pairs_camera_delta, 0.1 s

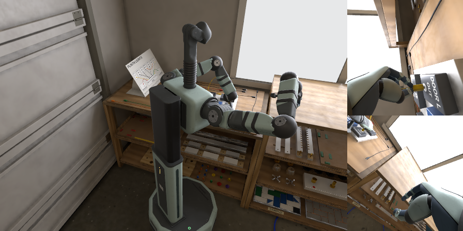R 603 -24 1157, 17 85 49, 57 -49 66, 14, tips 13 21 104, 13 58 105, 6 37 62, -9 34 55. L 419 -118 1681, -18 20 96, -86 45 -25, 0, tips 13 -34 103, 20 -43 104, 5 -37 57, -9 -34 52. Base. Camera 996, -3 -81 -58

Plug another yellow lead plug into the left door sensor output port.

R: position x=+0 y=+0 z=+0 grip=+1 thumb thumb_x=+0 thumb_y=+0 thumb_z=+0 index index_x=-1 index_y=+0 index_z=+0 middle middle_x=+0 middle_y=+0 middle_z=+0 ring ring_x=+0 ring_y=+1 ring_z=+0 | L: position x=-1 y=+1 z=+1 rotation rx=-0.1 ry=-0.1 rz=+0.2 thumb thumb_x=+1 thumb_y=-7 thumb_z=-2 index index_x=-5 index_y=+6 index_z=-2 middle middle_x=+0 middle_y=+0 middle_z=-2 ring ring_x=+0 ring_y=-1 ring_z=-2 | base forward=+0 left=+0 turn_left=+0.0
